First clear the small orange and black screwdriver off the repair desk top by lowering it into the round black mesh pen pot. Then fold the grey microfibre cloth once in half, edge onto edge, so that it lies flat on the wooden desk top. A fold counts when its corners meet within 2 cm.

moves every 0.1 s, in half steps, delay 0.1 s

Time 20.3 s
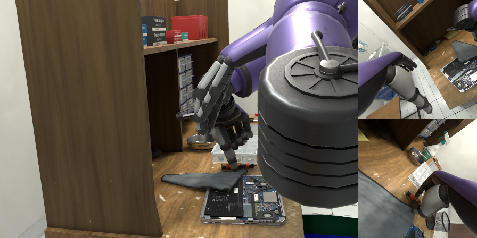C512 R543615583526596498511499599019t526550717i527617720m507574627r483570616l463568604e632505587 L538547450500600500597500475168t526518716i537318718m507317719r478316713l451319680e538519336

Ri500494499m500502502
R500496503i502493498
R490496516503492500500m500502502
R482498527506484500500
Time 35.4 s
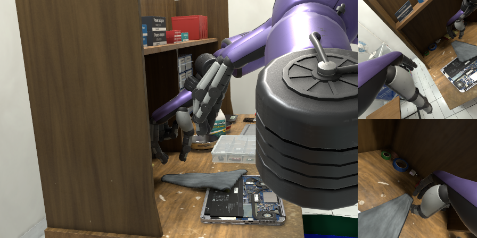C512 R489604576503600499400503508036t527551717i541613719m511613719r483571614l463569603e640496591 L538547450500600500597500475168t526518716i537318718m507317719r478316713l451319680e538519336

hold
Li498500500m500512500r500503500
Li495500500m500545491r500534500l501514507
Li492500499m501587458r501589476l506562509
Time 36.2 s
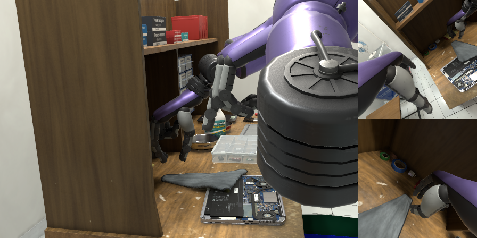C512 R489604576500600500400500508040t527549718i541615719m511615719r483570616l463569605e642495592 L538547450500600500597500475123t526519716i527318717m510421645r481430641l461427654e538519337

Lm500501491r501500496l501498485
Lr501500496l501500497
Lr500500496l500499497
Lr500500496
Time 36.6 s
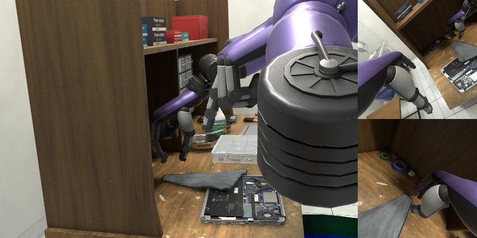C512 R489604576500600500400500508040t527549718i541615719m511615719r483570616l463569605e642495592 L538547450500600500597500475121t526519716i527318717m510424631r482431621l463432606e538519337

hold
Lr500499498
R503506500
R503528500e472554495 Lr500499499
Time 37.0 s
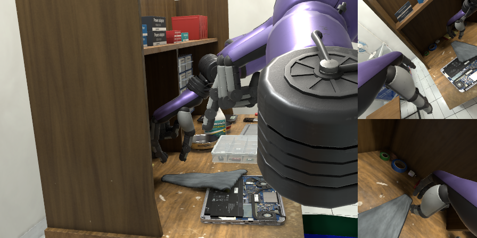C512 R489604576500600500400500508040t527549718i541615719m511615719r483570616l463569605e642495592 L538547450500600500597500475121t526519716i527318717m510424630r483430617l462431604e538519337

R503548500500502500500
R503556503
R501544499
R503528497
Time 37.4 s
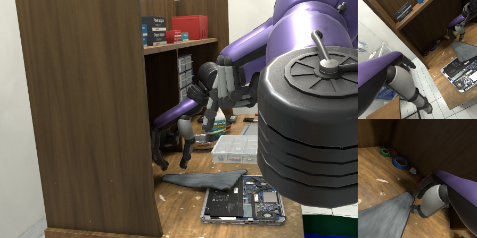C512 R489612577501600500400501509040t527549718i541615719m511615719r483570616l463569605e640502593 L538547451500600500597500475121t526519716i527318717m510424630r483430616l462431604e538519336

R504518499
R504508499
hold
R503498497
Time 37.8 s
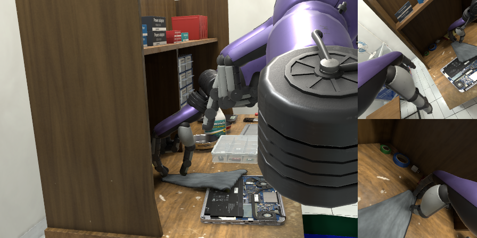C512 R489617577500600500400500509040t527549718i541615719m511615719r483570616l463569605e640504593 L538547450500600500597500475121t526519716i527318717m510424630r483430616l462431604e538519336

hold
hold
hold
hold
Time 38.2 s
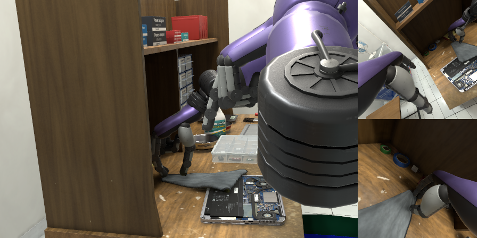C512 R489617577500600500400500509040t527549718i541615719m511615719r483570616l463569605e640504593 L538547450500600500597500475121t526519716i527318717m510424630r483430616l462431604e538519336

Rt499500500
Rt500505500i500497501m500497501
R503500500t500506500i500496501m500496501
R503502500t500506500i500495500m500495500
Rt500505500i500493500m500494500
R504504499t500505500i500493500m500494500
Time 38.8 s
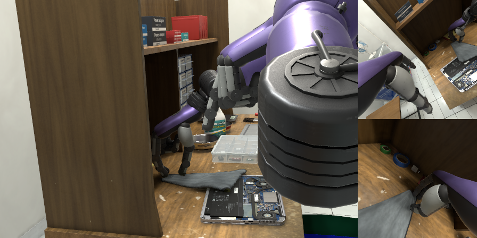C512 R489617577500600500400500509032t527553718i541611720m511611720r483570616l463569605e640505593 L538547450500600500597500475121t526519716i527318717m510424630r483430616l462431604e538519336

Rt500505500i500493500m500495500
Rt500505499i500493499m500494499
Rt500506500i500493500m500494500
Ri500494500m500495500
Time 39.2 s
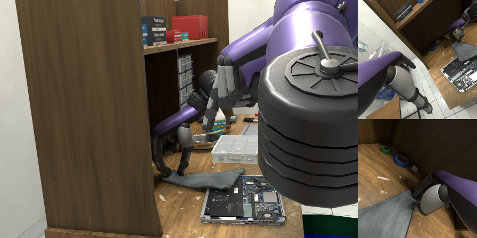C512 R489617577500600500400500509019t526558718i541603720m511604719r483570616l463569605e640505593 L538547450500600500597500475121t526519716i527318717m510424630r483430616l462431604e538519336

Rt500505500i500494500m500495500
Rt500506500i500493500m500495500
Rt500506500i500493500m500495500
Rt500506499i500493499m500495500
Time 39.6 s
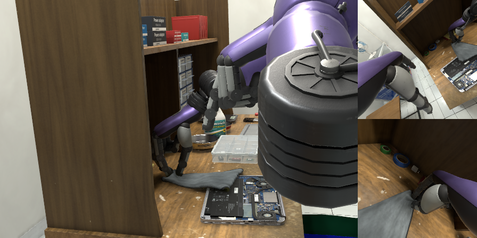C512 R489617577500600500400500509006t527564718i542595720m511597719r483570616l463569605e640505593 L538547450500600500597500475121t526519716i527318717m510424630r483430616l462431604e538519336

Rt500507499i500494499m500494500
Rt500503499i499497499m500494500
Ri499497499m500498499
R504506499t500513496i498492497m499495497r500500497l500500498
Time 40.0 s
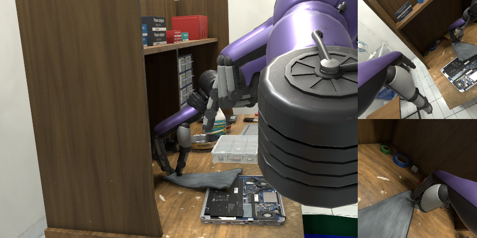C512 R489617577500600500400500509000t527566719i543591721m511592720r483570616l463569605e640505593 L538547450500600500597500475121t526519716i527318717m510424630r483430616l462431604e538519336

Rt502523493i497487496m499491495r500500495l500500495
R506504500t502530490i496484495m499488494r500500495l501501495
Rr500500495l501501496
Rm499489494r500500495l501501496
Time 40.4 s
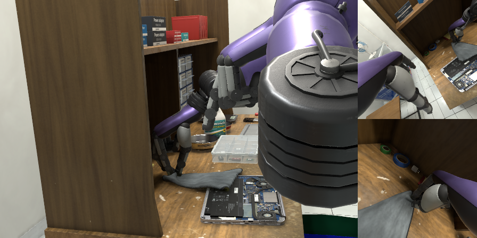C512 R489617577500600500400500509000t527567718i543589720m511590719r483570611l463569600e640505593 L538547450500600500597500475121t526519716i527318717m510424630r483430616l462431604e538519336

Ri495486494r499501495l501501496
Rm499489494r499501495l501501496
Rr500501495l500501496
Rr500501495l500501496
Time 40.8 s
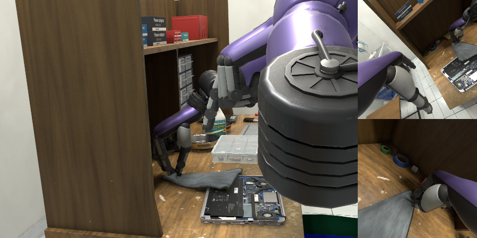C512 R489617577500600500400500509000t526568718i542590720m511590719r483571605l463571595e640505593 L538547450500600500597500475121t526519716i527318717m510424630r483430616l462431604e538519336

Rr500501496l500501496
Rr499502497l500501497
Rr499502498l500502498
Rr499502498
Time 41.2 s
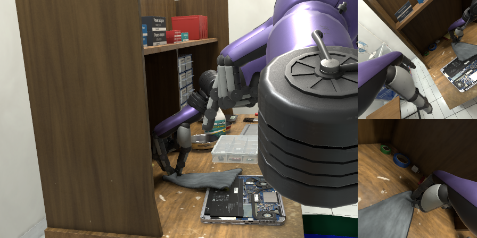C512 R489617576500600500400500509000t526568718i542590720m511591719r483572600l462572590e640505593 L538547450500600500597500475121t526519716i527318717m510424630r483430616l462431604e538519336

Rr499503498
hold
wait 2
R517470494494492503500 L488516527510510504500t500492501i500516502e494490461
R531436488489482506500 L474534553519520510500t500488501i500519502e492478439
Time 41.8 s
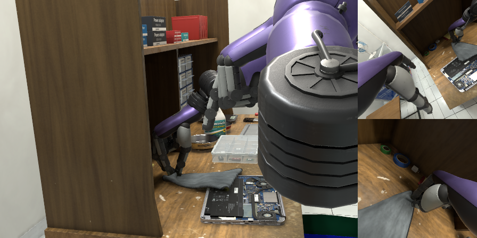C512 R489617576500600499400500508000t526568718i542590720m511591719r482575598l461574589e640505593 L538547451500600501597501474121t526519716i526319717m510424630r483430616l462431604e538519336

R535412487485480507500 L469540561524524512500t500487501i500516501e492512436
R535410484483480506500 L471536561528524511500t500487500i500512500e493556446
R534416480482478505500 L467542560531524511500t500487500i500513500e496582452
R534420477482478505500 L466544561531522511500t500487500i500513500e498598451
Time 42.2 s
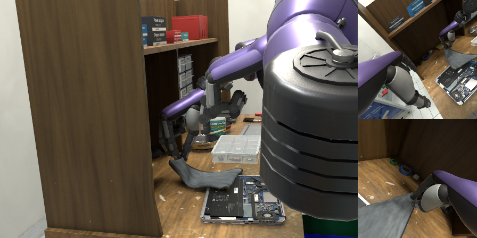C512 R496600572494599490400493494000t526568718i542591721m511591719r482575598l461574589e652505600 L531556466493599515590512458091t527500718i527342719m510424630r483430616l462431604e537518328

R536416474479478505500 L471538553528520511500t500487500i500512500e504608462
R539412465479476505500 L477532544527516509500t500488500i500512500
R540412458477476506500 L477528539526514508500t500489500i500512500
R542418454477476506500 L478530537523514508500t500489500i500512500
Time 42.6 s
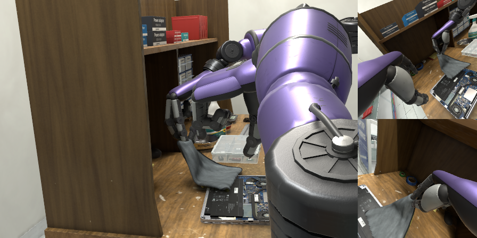C512 R503583565491597477404486478000t527568718i542591721m511591719r482575598l461574589e662508605 L524564478491595531581525448066t527484718i527359719m510424630r483430616l462431604e537533322

R540420453477476503500e489522497 L478528540523514508500t500489500i500512500
R542420451477474503500e483516495 L478528540523514508500t500490500i500505500
R540418450477474506500e473516493 L478528537520512508500t500490500i500505500
R539418451477474506500e469516492 L478526537520512508500t500490500
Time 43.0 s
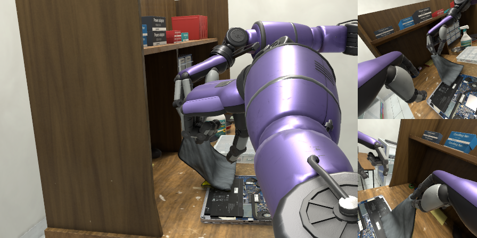C512 R511566554491592463410476464000t527568718i542591721m511590719r482575598l461574589e669511607 L519570488490590542573535442047t526471718i527370719m510424630r483430616l462431604e539544318

R539420451477474503500e463518489 L478526540523514508500t500499500i500505500r500500499
R536428454477476503500e460516489 L479532536521512507500t501488498i501517497m501500496r500499496l501500497
R522450468484484502500 L485516521516506504500t500498500i500502500m500499500r500500499l501500500
R511478488 Lt500486498i500510498m500500498r500500497l501500498
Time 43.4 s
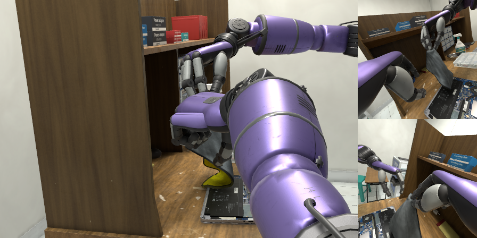C512 R519550543493586450419466453000t527568718i542591721m511590719r482575598l461574589e670513608 L514576497492585553565545439031t527460717i528382718m511424627r483429614l463431602e541553317

L501494499506498503500t499503501i498492501m500500503r500500502l500500502
Li499494501m500500502r500500502
hold
hold
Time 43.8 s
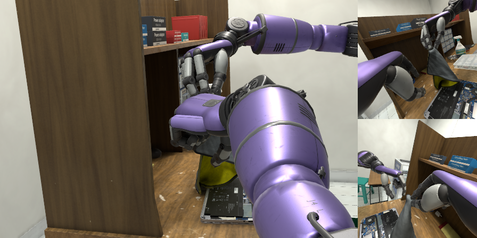C512 R519549542495586448419466452000t527568718i542591721m511590719r482575598l461574589e669513607 L514576497491583555565547440035t526461717i527375719m511424630r483430615l462431604e542556316

hold
R504496499 L504496499
R504496499 L506496500
hold
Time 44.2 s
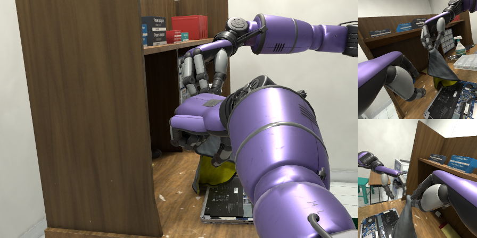C512 R520549542495585448419466452000t527568718i542591721m511590719r482575598l461574589e669513607 L514575497490583555565547441036t526462718i527374720m511424630r483430616l462431604e542557316

hold
hold
hold
hold
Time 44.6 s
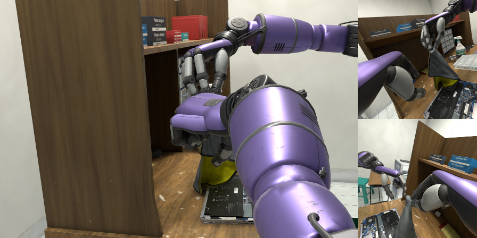C512 R520549542495585448419466452000t527568718i542591721m511590719r482575598l461574589e669513607 L514575497490583555565547441036t526462718i527374720m511424630r483430616l462431604e542557316

hold
hold
hold
hold
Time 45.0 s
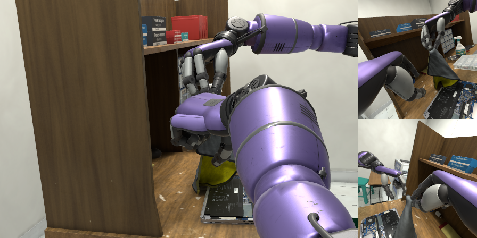C512 R520549542495585448419466452000t527568718i542591721m511590719r482575598l461574589e669513607 L514575497490583555565547441036t526462718i527374720m511424630r483430616l462431604e542557316

hold
hold
hold
hold
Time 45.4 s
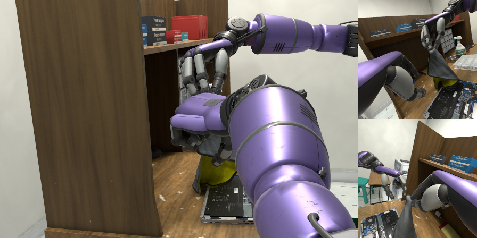C512 R520549542495585448419466452000t527568718i542591721m511590719r482575598l461574589e669513607 L514575497490583555565547441036t526462718i527374720m511424630r483430616l462431604e542557316

hold
hold
hold
hold
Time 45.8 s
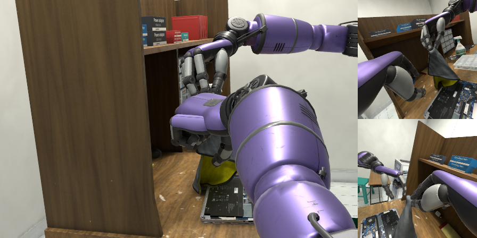C512 R520549542495585448419466452000t527568718i542591721m511590719r482575598l461574589e669513607 L514575497490583555565547441036t526462718i527374720m511424630r483430616l462431604e542557316

hold
hold
hold
hold
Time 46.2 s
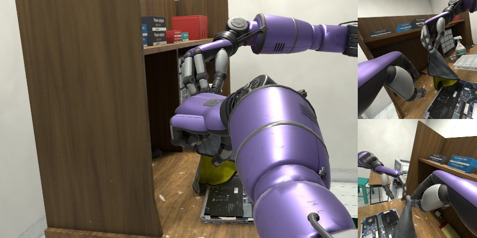C512 R520549542495585448419466452000t527568718i542591721m511590719r482575598l461574589e669513607 L514575497490583555565547441036t526462718i527374720m511424630r483430616l462431604e542557316

hold
hold
hold
hold
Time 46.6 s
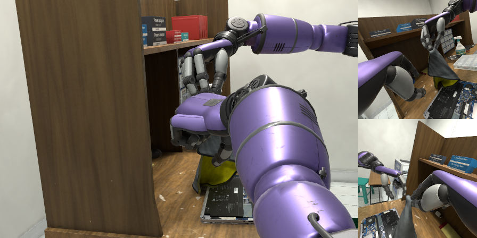C512 R520549542495585448419466452000t527568718i542591721m511590719r482575598l461574589e669513607 L514575497490583555565547441036t526462718i527374720m511424630r483430616l462431604e542557316

hold
hold
hold
hold
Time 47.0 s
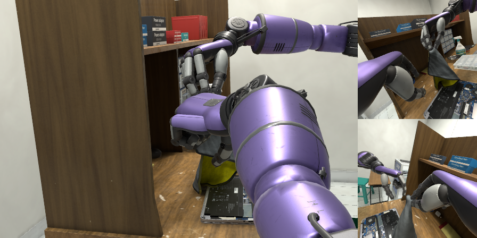C512 R520549542495585448419466452000t527568718i542591721m511590719r482575598l461574589e669513607 L514575497490583555565547441036t526462718i527374720m511424630r483430616l462431604e542557316

hold
hold
hold
hold
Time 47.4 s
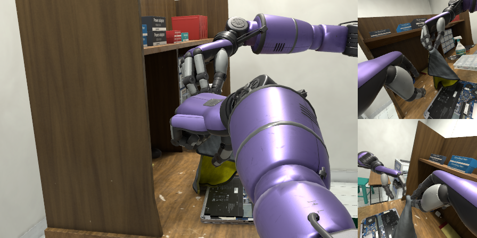C512 R520549542495585448419466452000t527568718i542591721m511590719r482575598l461574589e669513607 L514575497490583555565547441036t526462718i527374720m511424630r483430616l462431604e542557316

hold
hold
hold
hold
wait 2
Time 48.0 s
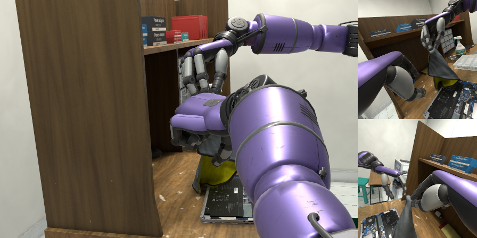C512 R520549542495585448419466452000t527568718i542591721m511590719r482575598l461574589e669513607 L514575497490583555565547441036t526462718i527374720m511424630r483430616l462431604e542557316

hold
hold
hold
hold
L493506527493512502500t500498500i499501500
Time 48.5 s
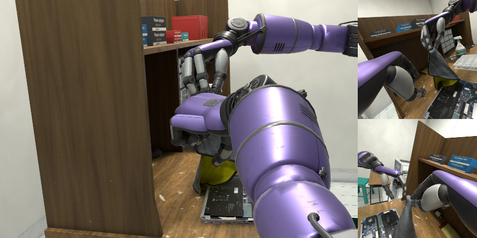C512 R520549542495585448419466452000t527568718i542591721m511590719r482575598l461574589e669513607 L514575497490583555565547441036t526462718i527374720m511424630r483430616l462431604e542557316

L484514557483522503500t500493499i500506499m500500498r500500498l501500499
L479516571480526503500t500497500i500503500m500500501r499500500l501500500e486412572
L481512565483524503500m500500501r500500501
L483500555490518504500r500500501
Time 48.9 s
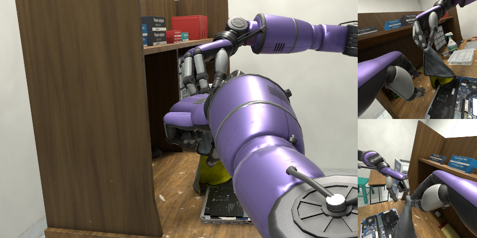C512 R520549543495586448419466452000t527568718i542591721m511590719r482575598l461574589e669512607 L512579507497588547555540427030t526457717i527377719m511424629r483430615l463431604e539544326

L488496553497510506500
L494496552
L502496549503496503500e512508556
L515494537e511510541
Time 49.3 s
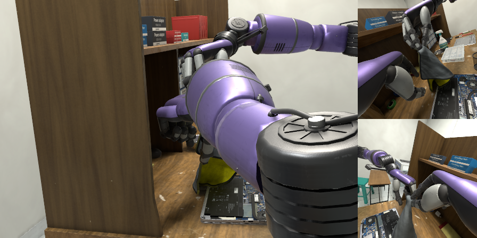C512 R520549543495585448419466452000t527568718i542591721m511590719r482575598l461574589e669512607 L509580519501591540546535418032t526459718i527376720m511424630r483430616l463431604e540534340

L527494524504496504500e509518525
L534496514e507520515
L536498509e506516514
L526500505
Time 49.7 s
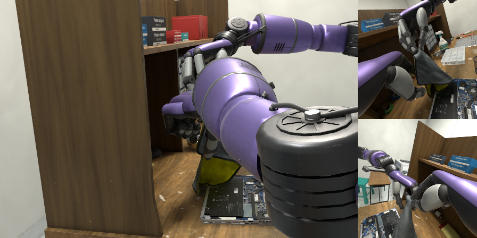C512 R520548542495585448419466452000t527568718i542591721m511590719r482575598l461574589e669512607 L513580525500591541547537420032t526459718i527376720m511424630r483430616l463431604e541534345

hold
hold
L504498499
hold
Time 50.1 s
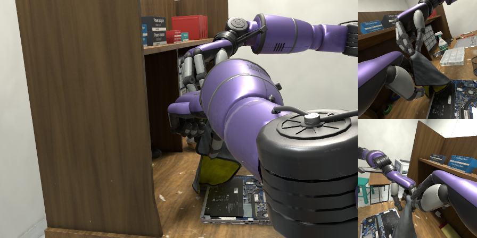C512 R520549542495585448419466452000t527568718i542591721m511590719r482575598l461574589e669512607 L515580526499591542547538420032t526459718i527376720m511424630r483430616l463431604e541535346

hold
L504500499
hold
hold
hold
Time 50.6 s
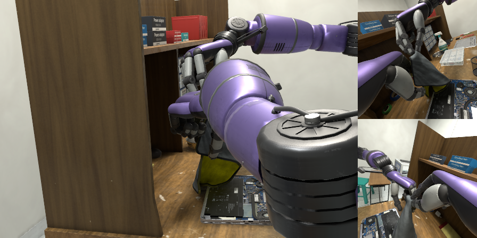C512 R520549542495585448419466452000t527568718i542591721m511590719r482575598l461574589e669512607 L516580526499591542547537420032t526459718i527376720m511424630r483430616l463431604e541535346

hold
hold
Lt500495500i499506500
hold
Lt500495500i500506500
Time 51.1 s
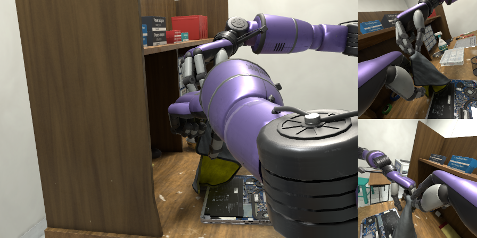C512 R520549542495585448419466452000t527568718i542591721m511590719r482575598l461574589e669512607 L516580526499591542547537420031t526458718i527377720m511424630r483430616l463431604e541535346

Lt500496500i500507500
Lt500496500i500507500
Lt500496500i500507499
Lt500496500i500507499
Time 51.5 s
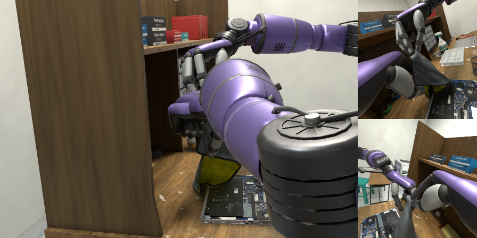C512 R520549542495585448419466452000t527568718i542591721m511590719r482575598l461574589e669512607 L516580526499591542547537420020t526452718i527386720m511424630r483430616l463431604e541535346

Lt500496500i500506500
Lt500496500
Lt500496500i501505500
Lt500496500i501506500
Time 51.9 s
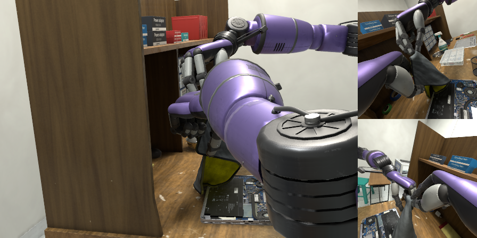C512 R520549542495585448419466452000t527568718i542591721m511590719r482575598l461574589e669512607 L516580526499591542547537420011t527447718i527393720m511424630r483430616l463431604e541535346

Lt500496500i501506500
Lt499496500i500505500
Lt499496500i500506500
Lt500496500i501506500
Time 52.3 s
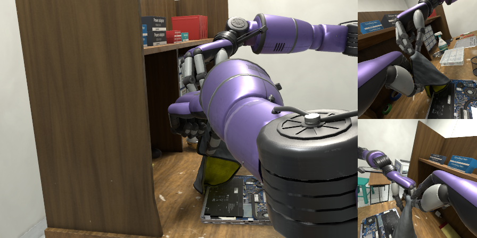C512 R520549542495585448419466452000t527568718i542591721m511590719r482575598l461574589e669512607 L516580526499591542547537420003t527442718i528400720m511424630r483430616l463431604e541535346

Lt500495500i501506500
Lt500495500i501506500
Lt500495500i500506499
Lt500495500i501506499
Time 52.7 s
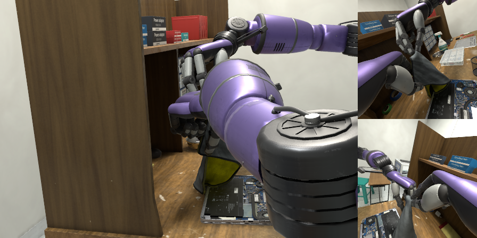C512 R520549542495585448419466452000t527568718i542591721m511590719r482575598l461574589e669512607 L516580526499591542547537420000t526436718i529406720m511424630r483430616l463431604e541535346

Lt500494500
Lt500494498i501507498m500500499r500500499
Lt501484495i502518494m500500495r500499495l500500496
Lt502475491i504527490m500501494r500500495l501500495
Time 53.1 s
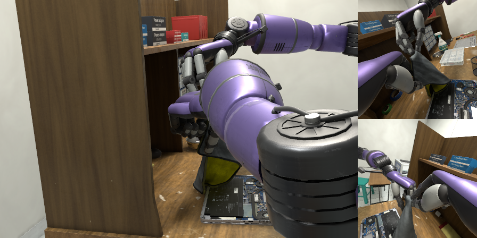C512 R520549542495585448419466452000t527568718i542591721m511590719r482575598l461574589e669512607 L516580526499591542547537420000t526434718i529407721m511424630r483430615l463431604e541535346

Lt503472490i505529489m500501494r500500495l501499496
Lm500500494r500500495l501499496
Lm500500494r500499495l501499496
Lm500500495r500499495l501499496
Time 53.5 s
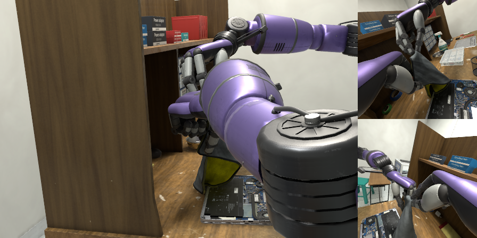C512 R520549542495585448419466452000t527568718i542591721m511590719r482575598l461574589e669512607 L516580526499591542547537420000t526435718i529410720m511424621r483429608l463430598e541535346

Lm500500495r500499495l501499496
Lm500500495r499499495l500499496
Lm500500495r499499495l500499496
Lm500499496r499499496l500499497
